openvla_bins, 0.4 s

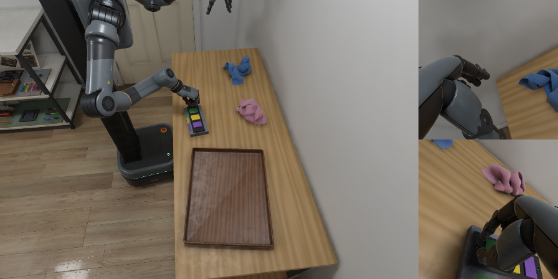R -87 -184 1238, 3 58 81, 100 -1 -3, 3, tips 17 32 122, 25 59 124, 6 44 74, -13 40 66. L 51 -694 1292, 1 59 81, -97 21 -14, 96, tips 17 13 122, 29 -106 123, 6 -107 125, -18 -107 121. Base. Camera 953, -1 -59 -81

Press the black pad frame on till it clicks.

129 129 129 128 128 128 22 128 126 129 129 131 129 128 128 128 128 128 129 128 128 128 128 128 128 255 128 128 128 128 128 128 128 128 128 128 128 128 128 128 128
